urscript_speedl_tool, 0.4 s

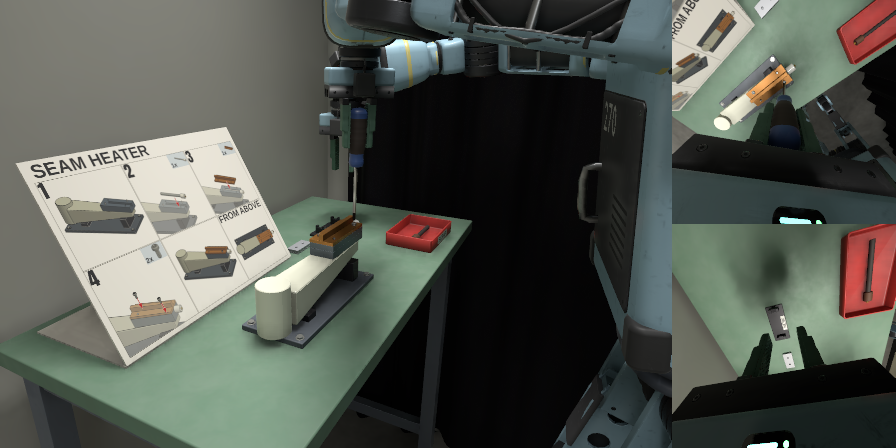R 21 229 1084, 0 100 0, 88 0 -47, 36. L 38 125 804, -1 100 0, 98 1 20, 29. Base. Camera 1239, 0 33 94, 100 -1 0

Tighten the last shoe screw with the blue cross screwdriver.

speedl(in_tool([0.000, 0.000, 0.000, 0.00, 0.00, 0.00]), a=5) # right
rq_move(172) # right
speedl(in_tool([0.003, 0.007, -0.001, -0.01, 0.00, -2.10]), a=5) # left
rq_move(255) # left
set_base([0.000, 0.000, 0.000])
